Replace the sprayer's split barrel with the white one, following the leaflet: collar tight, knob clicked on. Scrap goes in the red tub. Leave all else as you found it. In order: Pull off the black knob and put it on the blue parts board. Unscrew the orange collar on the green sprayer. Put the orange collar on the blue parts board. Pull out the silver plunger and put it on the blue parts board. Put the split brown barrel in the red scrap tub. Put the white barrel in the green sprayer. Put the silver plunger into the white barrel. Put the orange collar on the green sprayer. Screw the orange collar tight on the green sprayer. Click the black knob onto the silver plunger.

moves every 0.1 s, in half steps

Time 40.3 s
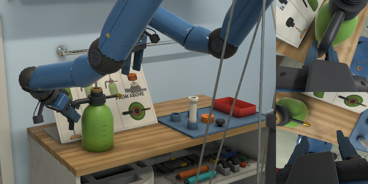C515 R488587629487599508548499588066e563555588 L444621603544571555576504435021e479553527

R396480435502480508500
R398480436503480505500
R409486444503484505500
R427494453501488506500
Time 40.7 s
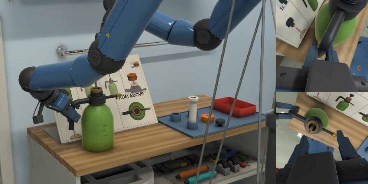C515 R467584616482598508536499593066e551548585 L444621603544571555576504435021e479553527

R452504470500492504500
R475512485499494503500
R491508495
hold
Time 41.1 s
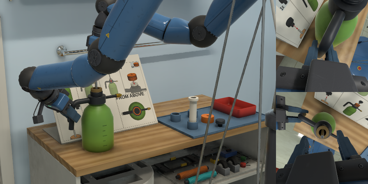C515 R462585613480598507533500595066e547546584 L444621603544571555576504435021e479553527

hold
hold
R500512500500500500460
R498524501
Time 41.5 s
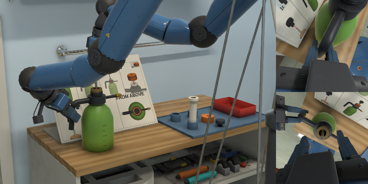C515 R462587613480598507533500595066e547546584 L444621603544571555576504435021e479553527

R498534501
R498538501
R500532500
R498520501
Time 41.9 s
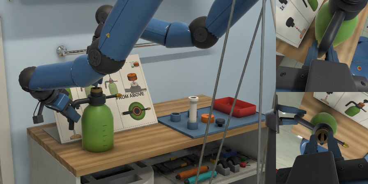C515 R461594613480598507533500595026e548547584 L444621603544571555576504435021e479553527

R498510501
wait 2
R502498499500500500474
hold
R500500500
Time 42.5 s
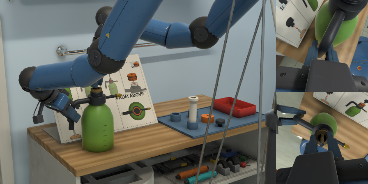C515 R461595613480598507533500595021e548547584 L444621603544571555576504435021e479553527

hold
hold
hold
R500496500
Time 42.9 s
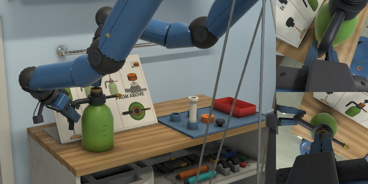C515 R461595613480598507533500595007e548547584 L444621603544571555576504435021e479553527

R500480500
R500460500
R497430499
R499406498
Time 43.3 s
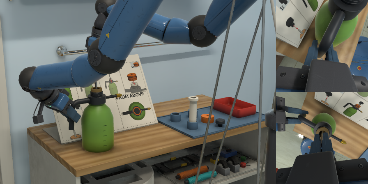C515 R461584613480598507533500595007e547545584 L444621603544571555576504435021e479553527

R500394500
R500396500
R500414500
R502438504
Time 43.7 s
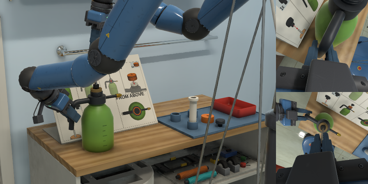C515 R461563613480598507533500595007e542540586 L444621603544571555576504435021e479553527

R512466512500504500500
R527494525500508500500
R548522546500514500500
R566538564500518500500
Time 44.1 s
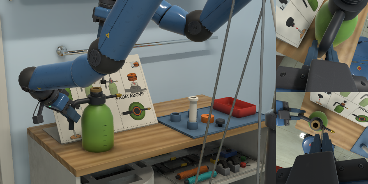C515 R469564621481598508540500592007e544542588 L444621603544570555576504435021e479553527

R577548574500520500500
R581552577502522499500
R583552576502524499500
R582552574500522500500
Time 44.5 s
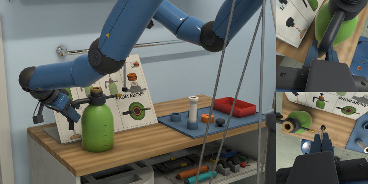C515 R487575637482598512555500584007e557551592 L444621603544571555576504435021e479553527

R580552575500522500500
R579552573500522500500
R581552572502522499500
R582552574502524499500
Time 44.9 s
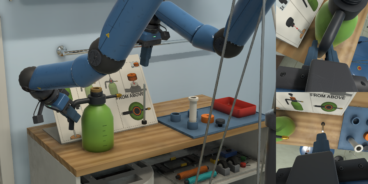C515 R505587654484598514568500573000e569556595 L444621603544571555576504435021e479553527

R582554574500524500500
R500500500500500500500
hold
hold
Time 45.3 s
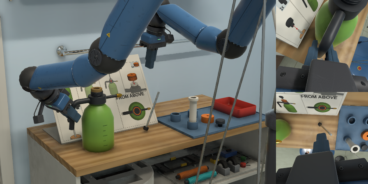C515 R507589656485598515570500571000e571557595 L444621604544571555576504435021e479553527

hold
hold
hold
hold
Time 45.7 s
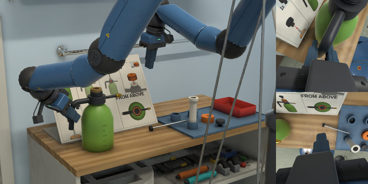C515 R507589656485598515570500571000e571557595 L444621603544571555576504435021e479553527

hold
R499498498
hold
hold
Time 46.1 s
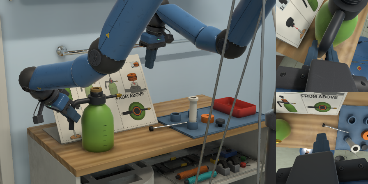C515 R507589656485598515570500572000e571557595 L444621603544570555576504435021e479553527

R507502501496510502538
R517508503492522502500
R533526504484542503500
R545548505478562504500
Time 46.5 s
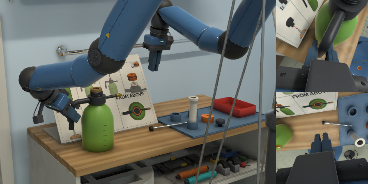C515 R512593657486599510585507552013e573557596 L444621603544571555576504435021e479553527

R546566507471576505500
R537574507469582506500
R526582503468584507500
R518588500469586508500
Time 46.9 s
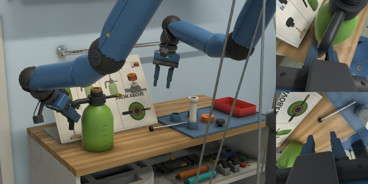C515 R519610658482598495598517489038e578558597 L444621603544571555576504435021e479553527

R511588499470586508500
R505588497469586506500
R502586499468586507500
R500584500470584508500
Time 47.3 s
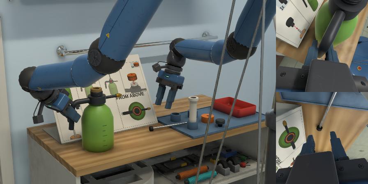C515 R521630657472595487569511428038e580558599 L444621603544571555576504435021e479553527

R500574500474574506500
R498562501480560505500
R498542501488538503500
R500526500494520501500
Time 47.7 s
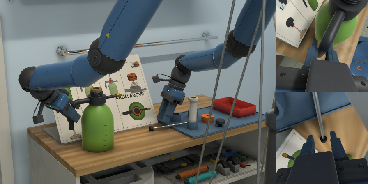C515 R520642657463592486536501407038e581557602 L444621603544571555576504435021e479553527

R500512500498508501500
hold
hold
hold
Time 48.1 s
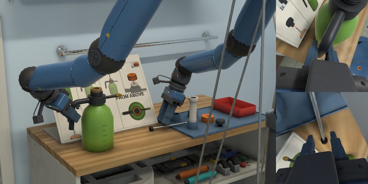C515 R521643657463592487534500406038e580557603 L444621603544571555576504435021e479553527

R500514500500502500490
R499530498
R502528499
R502518499
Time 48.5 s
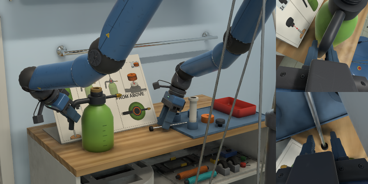C515 R521648657463592487534500406035e579555605 L444621603544571555576504435021e479553527

R500508500
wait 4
R500500500500500500472
hold
hold
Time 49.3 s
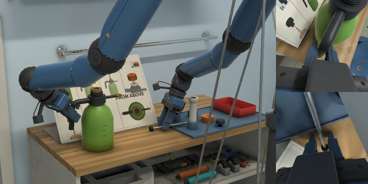C515 R521649657463592487533500406028e578554606 L444621603544571555576504435021e479553527

hold
hold
hold
R500494500
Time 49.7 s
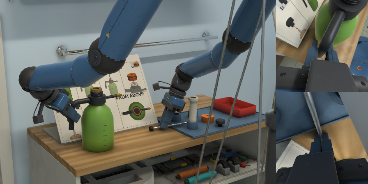C515 R521649657463592487533500406007e578554606 L444621603544571555576504435021e479553527

R500484500
R504470503513492489500
R508458507534478470500
R516450515551466453500
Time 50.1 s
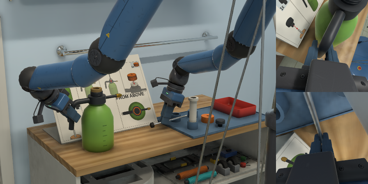C515 R522643658473596496541508409007e580558599 L444621604544571555576504435021e479553527

R519440522560460445500
R523436533567456441500
R528440544567456441500
R534448557567456441500
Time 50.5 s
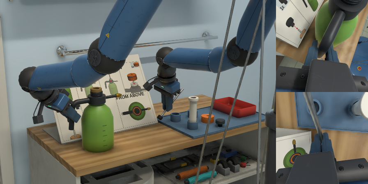C515 R527630665509592539573520435007e579562588 L444621603544570555576504435021e479553527

R536460567569456440500
R535476563564460445500
R529486555556464451500
R518496538542470462500
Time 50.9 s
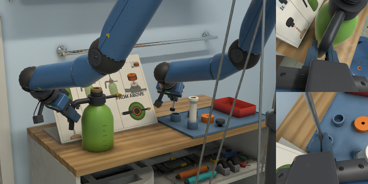C515 R534624678523556580594508468007e579563584 L444621603544571555576504435021e479553527

R508506521526480476500
R502508508515490489500
hold
hold
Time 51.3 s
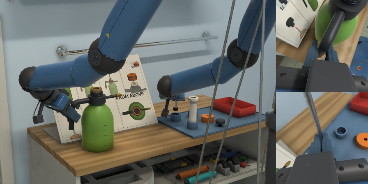C515 R535625681520543588597500478007e578563585 L444621603544571555576504435021e479553527

R500500500499500498500
hold
hold
R502514499
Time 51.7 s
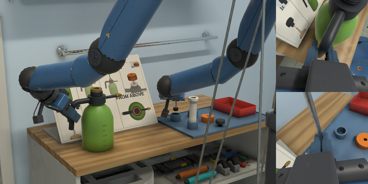C515 R535625681521543588597499478007e578562585 L444621603544571555576504435021e479553527

R502530499
R500540500
R498542501
R499534498
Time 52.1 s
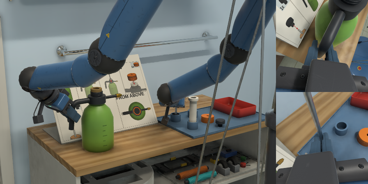C515 R535633681521542588597499477007e572559590 L444621603544571555576504435021e479553527

R499522498
R500512500
hold
hold
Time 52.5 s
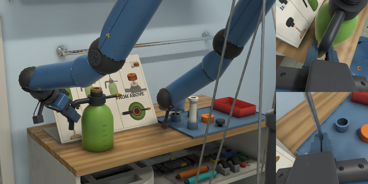C515 R535636681520543588597500478007e568556593 L444621603544571555576504435021e479553527

R502502499500500500540
R502500499500500500540
R502500499500500500540
R502502499500500500540
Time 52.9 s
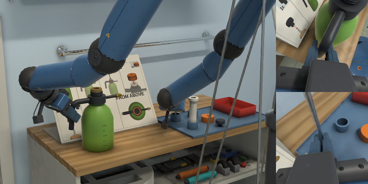C515 R535636681520542588597500478016e569557592 L444621603544571555576504435021e479553527

R500500500500500500540
R498498501500500500537
hold
hold
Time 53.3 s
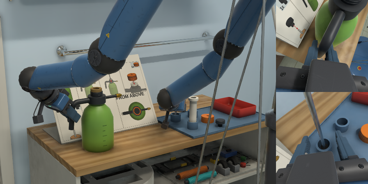C515 R535637681520542588597500478061e569557593 L444621603544571555576504435021e479553527

R501498497
R496490482
R492482464
R487476451494490496500
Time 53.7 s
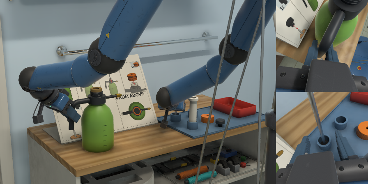C515 R534634676520543588598499479061e573560588 L444621603544571555576504435021e479553527

R484472443488482493500
R483472442485478492500
R478468435484472490500
R467458412479464488500
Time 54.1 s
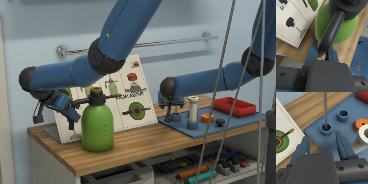C515 R529627661506553584600491499061e587567574 L444621603544571555576504435021e479553527

R454448395473458486500
R445444389472454483500
R436446393472454483500
R428448401470456483500
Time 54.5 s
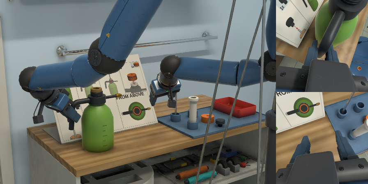C515 R516615637487571569592483535061e598569567 L444621603544571555576504435021e479553527

R419448410470456483500
R405446421470454483500
R393448438470454483500
R385448455470454483500
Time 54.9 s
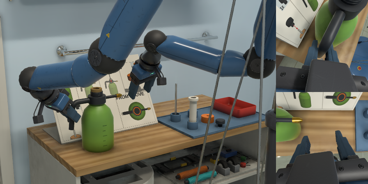C515 R495603621476586545572484568061e587567570 L444621603544571555576504435021e479553527

R382450468470454483500
R380450476470456483500
R385452477473458484500
R401462479476464487500
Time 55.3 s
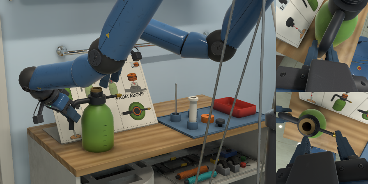C515 R470593616477596518544494590061e560556579 L444621603544571555576504435021e479553527

R425476483480472490500
R453494489486482494500
R475504494494490496500
R492506497497496499500
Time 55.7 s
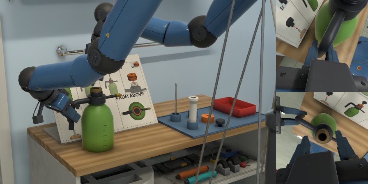C515 R460592613480598507532500595061e547546584 L444621603544571555576504435021e479553527

hold
hold
hold
R501514502500500500492
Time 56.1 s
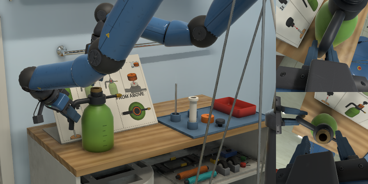C515 R460593613480598506532500595061e547546584 L444621603544571555576504435021e479553527

R503526501
R503530501
R503524501
R502514499
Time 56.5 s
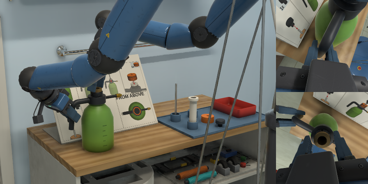C515 R461599614480598506532500595053e548546584 L444621603544571555576504435021e479553527

R500504500
hold
R500498500
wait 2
R500498500500500500460
R500500500500500500460
R500500500500500500460
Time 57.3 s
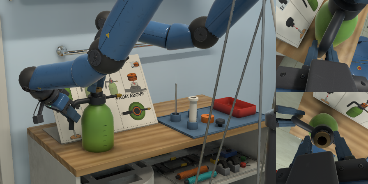C515 R461599614480598506532500595053e548547584 L444621603544571555576504435021e479553527

hold
hold
hold
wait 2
R500498500500500500461
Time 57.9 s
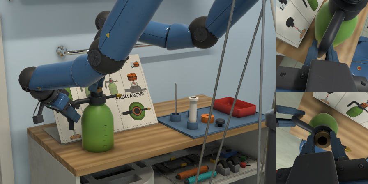C515 R461599613480598506532500595038e548547584 L444621603544571555576504435021e479553527

hold
R500496500
R500482500
R500462500
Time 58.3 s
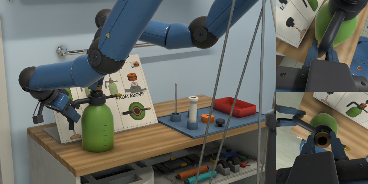C515 R461596614480598506532500595037e548546584 L444621603544571555576504435021e479553527

R502432499
R502408499
R499400498
R497402499
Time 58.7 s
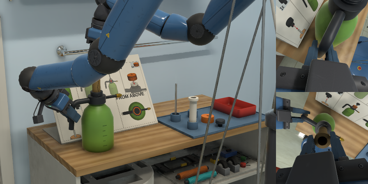C515 R461576613480598507532500595037e545544584 L444621603544571555576504435021e479553527

R497414499
R503434501500500500500
R519464511501502502500
R539490526502506504500
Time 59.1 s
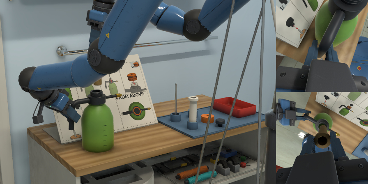C515 R463565615479597507533500594037e543541586 L444621603544570555576504435021e479553527

R568512545503508505500
R591526561503512507500
R603534566503514507500
R606534569503514507500
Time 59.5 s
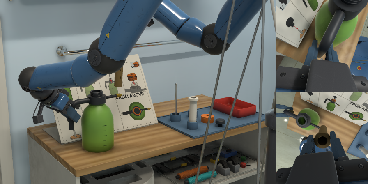C515 R483570628474596512542500591037e557552588 L444621603544571555576504435021e479553527

R604534568503514507500
R604534568503514507500
R605532567506514508500
R606530569506514508500
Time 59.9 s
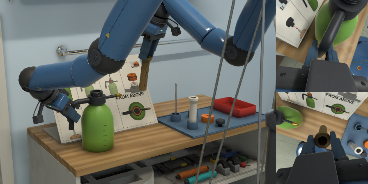C515 R507578643469594518551500586037e575561587 L444621603544571555576504435021e479553527

R606530569505514506500
R607532571505516506500
R606532569506516508500
R606532569508514507500
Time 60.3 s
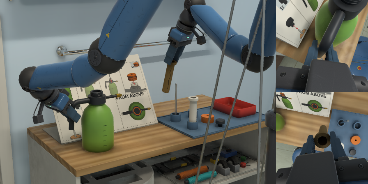C515 R530585658466591525560501580037e589565584 L444621603544571555576504435021e479553527

R605534567507514505500
R605534567505514506500
R606534569507514505500
R607534571507516505500
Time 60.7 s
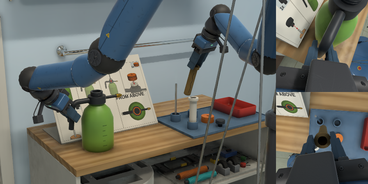C515 R554592673465588533568500573037e598567582 L444621603544571555576504435021e479553527

R607534571508516507500
R607532571508514507500
R606532569507514505500
R606530569509514505500
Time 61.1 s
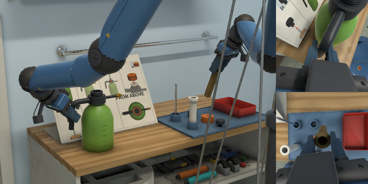C515 R578600688464584541576501565037e602566585 L444621603544571555576504435021e479553527

R609532570509516505500
R606530569509516505500
R594526562506512504500
R575520550505510502500
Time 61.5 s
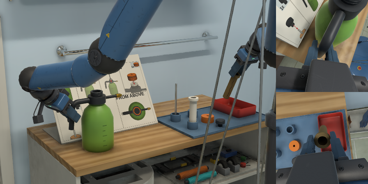C515 R600606702465580549582500558037e608564593 L444621603544571555576504435021e479553527

R553514537505508502500
R531508523503506501500
R513500509
R504498503
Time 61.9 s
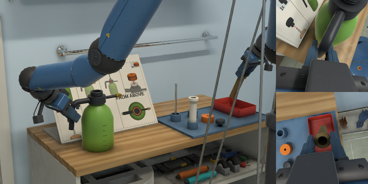C515 R606608706466579552584500555037e611562597 L444621603544571555576504435021e479553527

hold
hold
R494504505
R484514512
R473526522500502500500
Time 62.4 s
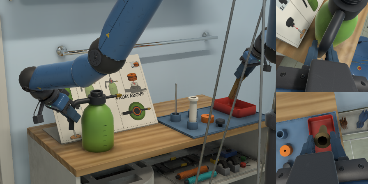C515 R604609707466579552584500555037e610562598 L444621603544571555576504435021e479553527

R467536529
R474540524
R485540511500502500500
R500532496
